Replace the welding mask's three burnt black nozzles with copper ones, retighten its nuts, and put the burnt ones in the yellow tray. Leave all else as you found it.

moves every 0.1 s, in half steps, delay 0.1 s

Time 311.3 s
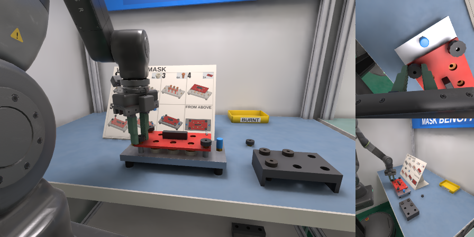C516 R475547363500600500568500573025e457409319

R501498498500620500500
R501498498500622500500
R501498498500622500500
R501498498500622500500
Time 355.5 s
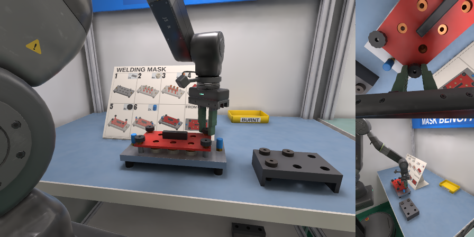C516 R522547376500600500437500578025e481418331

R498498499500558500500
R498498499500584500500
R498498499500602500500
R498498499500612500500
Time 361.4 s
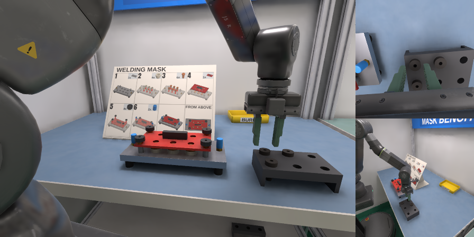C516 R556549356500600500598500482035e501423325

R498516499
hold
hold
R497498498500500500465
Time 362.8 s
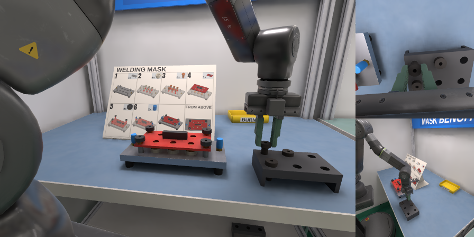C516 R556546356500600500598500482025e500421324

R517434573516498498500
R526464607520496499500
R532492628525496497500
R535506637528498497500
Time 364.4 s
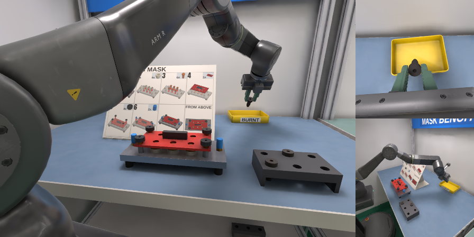C516 R583538456506578562600500490025e514462358

R506522520
R501512503
hold
hold
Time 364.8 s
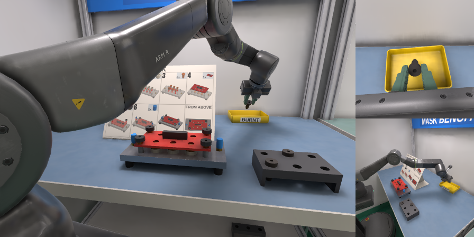C516 R585543463506574567600500491025e516471361

hold
R498510499
R499524497
R501542498
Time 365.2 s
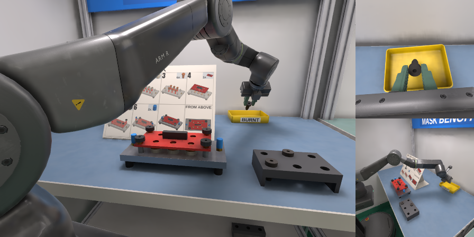C516 R585545463506574566600500490025e516471362

R501548498
R501542498
R501524498500500500510
R499510497
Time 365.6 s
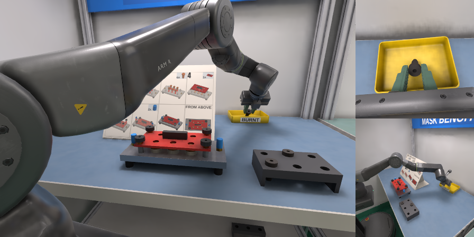C516 R585554463506574567600500490025e518477363

hold
hold
hold
hold
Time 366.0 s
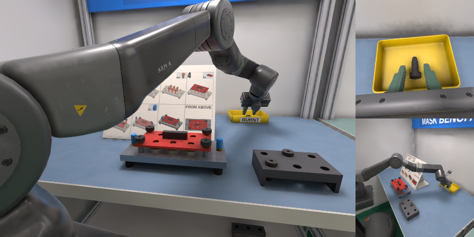C516 R586555462506574566600500491035e518478363

hold
hold
hold
R495482492
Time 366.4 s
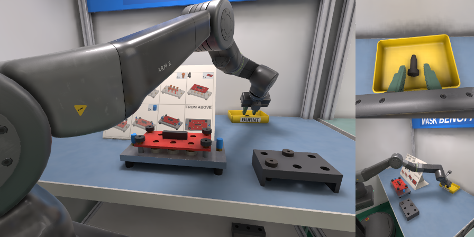C516 R586555462506575566600500491035e518478363

R495464485
R494436468500502500500
R494420451499502502500
R489418424493502503500
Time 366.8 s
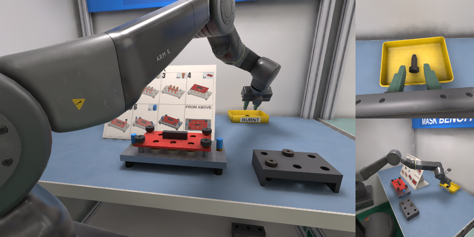C516 R585546458507574566599500490035e517470360

R485436402485502505500
R481462385478502505500
R477488376473502504500
R476502371472502503500
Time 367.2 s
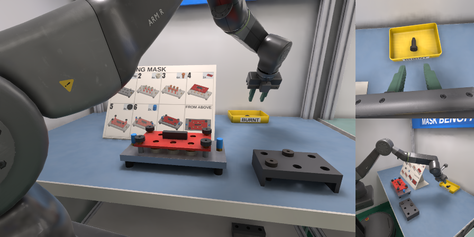C516 R582535437506582558599502488035e514450350

R479506370472502503500
R479506370471502505500
R476508371471502505500
R477506369472502503500
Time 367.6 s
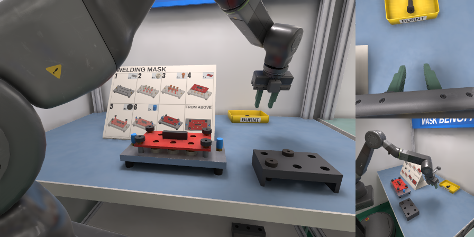C516 R579536413504590543599502486035e510437339

R477506369472502503500
R478504367469502504500
R480506368469502504500
R479506370472502503500
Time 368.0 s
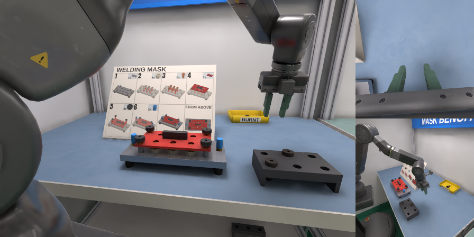C516 R574537385502597524599501484035e507429330

R480510375472502503500
R482522395476502504500
R487534420482502503500
R490534453488500500500
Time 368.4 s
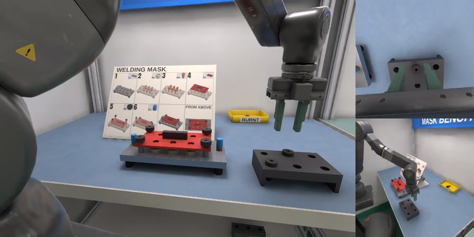C516 R570541358500600504598501482035e505424323

R494528480
R497514493497500501500
R498504496
hold
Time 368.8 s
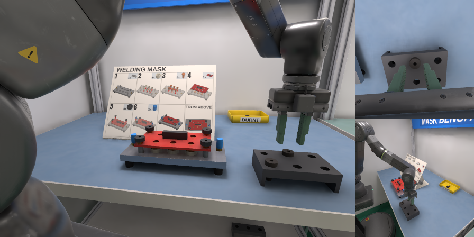C516 R570546354500600500598500482035e507425323

hold
R497514501
R497530501
R498536499
R498530499
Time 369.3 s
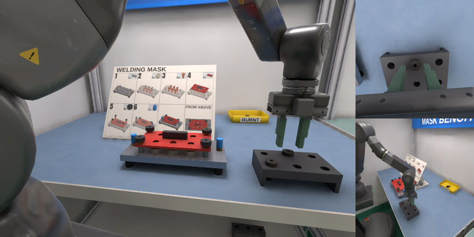C516 R570548354500600500598500482035e509427325

R497516498
R497504498501500498500
hold
R498498499500500500465
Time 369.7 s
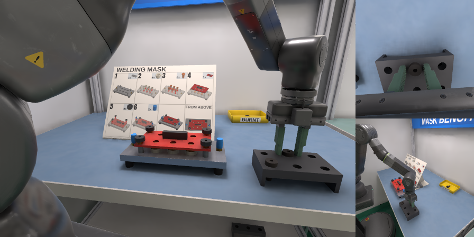C516 R570553354500600500598500482035e510429326

hold
hold
hold
hold
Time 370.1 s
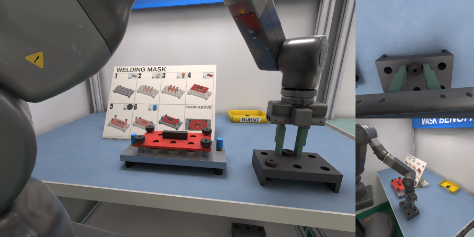C516 R570553354500600500598500482033e510429326

hold
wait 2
R498482499
R498464499
R498438499
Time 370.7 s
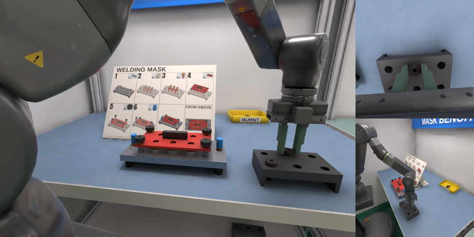C516 R570552354500600500598500482025e510428326

R497420505501498498500
R498418532507494500500
R500430567513492501500
R505460603521490501500
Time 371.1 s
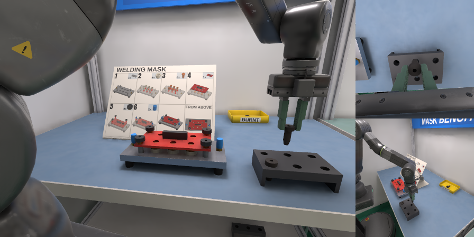C516 R570538357500600502599500484025e504423322

R504490626525490502500
R504506638528492501500
R506506639529492500500
R504506638530492498500
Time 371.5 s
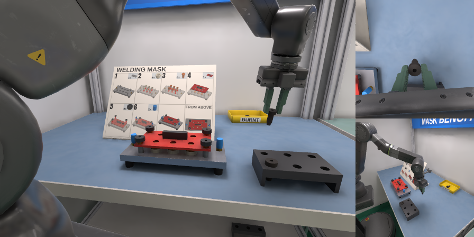C516 R571534385498598521600504492025e505427329

R504506638530492498500
R504506638530492498500
R504504638530492498500
R504504638530492498500
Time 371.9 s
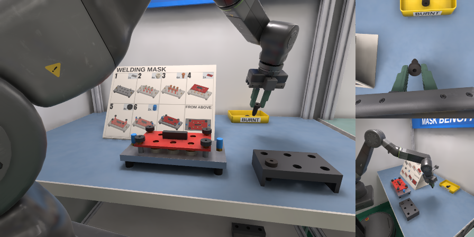C516 R572535415497592540600504499025e508436339

R505504636530492498500
R506506635530494498500
R505508629530494498500
R505516608525494497500
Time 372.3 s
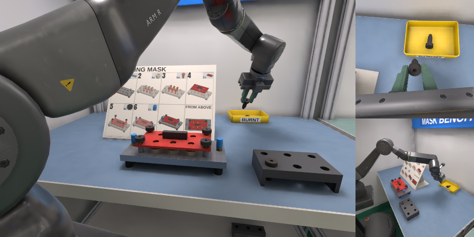C516 R573536441495583555600503505025e512450351

R503524580519496496500
R501526546511500498500
R499522521506500499500
R500512504503500499500
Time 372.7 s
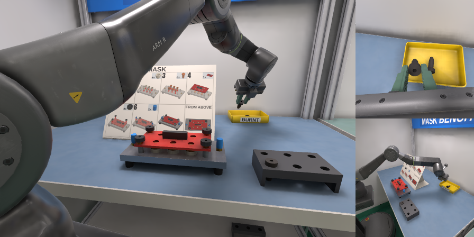C516 R574542459495575566600500508025e514463359

hold
hold
hold
R498510499
R498526499
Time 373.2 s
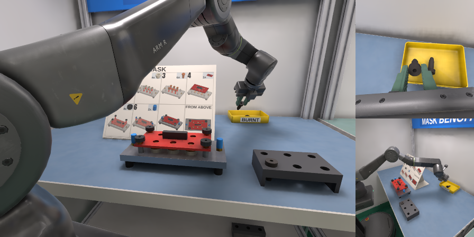C516 R574543460495574567600500508025e515465359

R498542499
R497546498
R497540498
R498526499501500498510
